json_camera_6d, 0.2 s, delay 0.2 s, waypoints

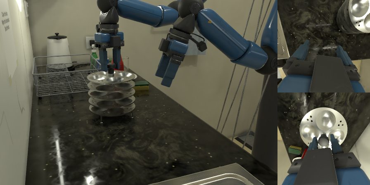R -103 -94 928, 0 95 32, -75 21 -62, 44. L 78 -48 810, -34 90 27, -10 -32 94, 94. Base. Camera 403, 0 -95 -32
{"right": {"position": [-0.103, -0.094, 0.928], "rotation": [0.659, 0.242, -0.712, -0.752, 0.214, -0.623], "gripper": 0.044}, "left": {"position": [0.078, -0.048, 0.810], "rotation": [-0.936, -0.289, -0.201, -0.103, -0.323, 0.941], "gripper": 0.094}, "base": [0.000, 0.000, 0.000]}

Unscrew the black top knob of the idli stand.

{"right": {"position": [-0.103, -0.094, 0.928], "rotation": [-0.165, 0.320, -0.933, -0.986, -0.049, 0.157], "gripper": 0.044}, "left": {"position": [0.078, -0.047, 0.810], "rotation": [-0.940, -0.276, -0.203, -0.108, -0.325, 0.940], "gripper": 0.094}, "base": [-0.001, -0.001, 0.000]}
